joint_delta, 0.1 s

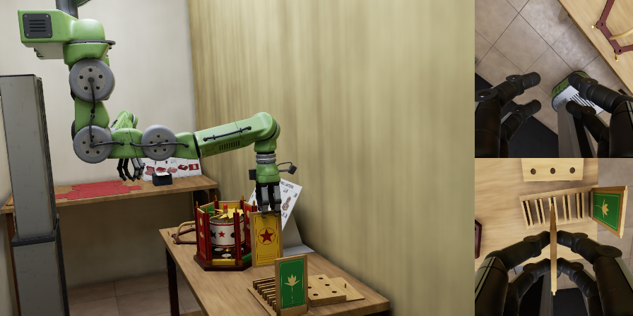R joints 5 -4 79 26 137 124 -132, 547 -241 278, 1 0 -100, -11 -99 0, 1, tips 18 -9 146, 18 9 146, -18 8 147, -18 -9 146. L joints 70 -17 80 45 128 137 -167, 222 592 287, -1 0 -100, 71 -71 0, 30, tips 18 23 147, 18 -23 147, -18 -23 147, -18 23 147. Torso joints 844. Base. Camera 54 -1531 642, 30 94 -14, 95 -31 -6

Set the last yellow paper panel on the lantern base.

R447464552518468558553499t500514493i500481490m500479489r500518491 L500500500500500500500501t500500500i500500500m500500500r500500500 B500500500
